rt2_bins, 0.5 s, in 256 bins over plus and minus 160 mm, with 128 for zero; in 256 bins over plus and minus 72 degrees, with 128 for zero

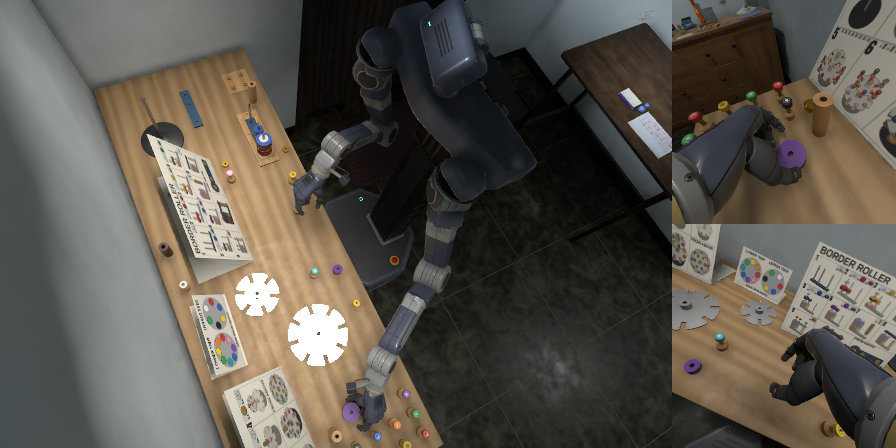R 362 5 156, -2 32 -95, 100 3 -1, 24, tips 15 20 125, 15 75 126, 6 43 74, -10 41 66, -21 39 60. L 495 624 46, 43 -2 -90, -4 -100 0, 43, tips 15 -7 124, 16 -86 125, 6 -43 74, -10 -40 66, -21 -39 59. Base. Camera 656 430 1393, -26 -26 -93, -89 44 13

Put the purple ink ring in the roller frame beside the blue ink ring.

0 115 221 120 134 128 94 191 128 128 128 128 128 128 128 128 128 128 128 128 128 128 128 128 128 128 128 128 128 141 128 128 128 128 128 128 128 128 128 128 128 128 128 128 128 128 128 128
